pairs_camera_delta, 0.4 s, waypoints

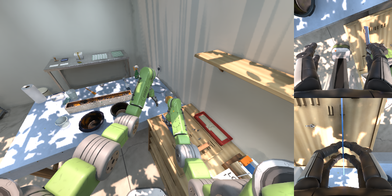R 199 220 845, 5 71 70, -91 31 -25, 0, tips 18 -6 145, 18 7 146, -18 7 146, -18 -6 146. L 3 44 753, 0 73 68, 100 -4 4, 126, tips 18 74 147, 18 -74 147, -18 -74 147, -18 74 147. Base. Camera 841, 0 -73 -69

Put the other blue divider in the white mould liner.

R: position x=+0 y=-5 z=-5 thumb thumb_x=+0 thumb_y=+15 thumb_z=-8 index index_x=+0 index_y=-24 index_z=-14 middle middle_x=+0 middle_y=-24 middle_z=-14 ring ring_x=+0 ring_y=+25 ring_z=-14 | L: position x=+0 y=+0 z=+0 rotation rx=+0.1 ry=+0.0 rz=+0.0 | base forward=+0 left=+0 turn_left=+0.0
